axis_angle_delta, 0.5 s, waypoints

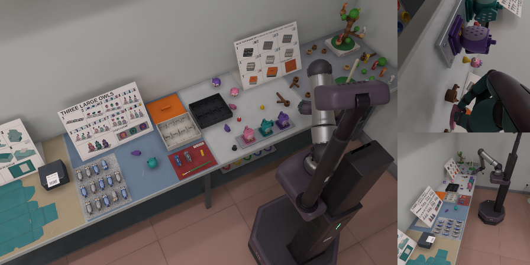R 474 -249 61, 76 -30 -57, 37 93 0, 0, tips 15 37 125, 16 57 126, 7 44 67, -10 41 60, -21 40 54. Base. Camera -402 734 1526, 54 -21 -81, -43 -90 -5

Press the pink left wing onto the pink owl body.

position: -0.1 0.8 3.0; rotation: -0.92 0.22 0.33 5.5; gripper: 0.1; thumb: 0.0 0.7 -0.2; index: 0.1 -0.7 -0.2; middle: 0.0 0.0 0.1; ring: 0.0 0.0 0.0; little: 0.0 0.0 0.0
base: 0.0 0.0 0.0
